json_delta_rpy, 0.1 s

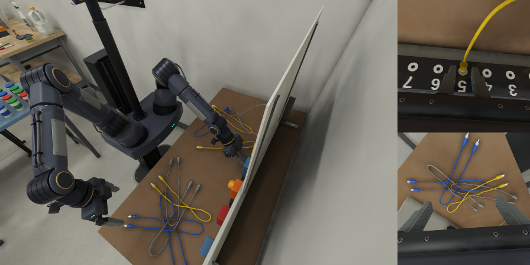R 380 -459 1058, 17 24 -96, -83 56 0, 110. L 649 19 894, 64 1 -76, -1 100 0, 25. Base. Camera 753 -469 1652, -39 53 -76, 85 53 -6

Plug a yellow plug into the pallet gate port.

{"left": {"position": {"x": -19.0, "y": 0.2, "z": 9.0}, "rotation": {"roll": 0.1, "pitch": 0.1, "yaw": -0.5}}}
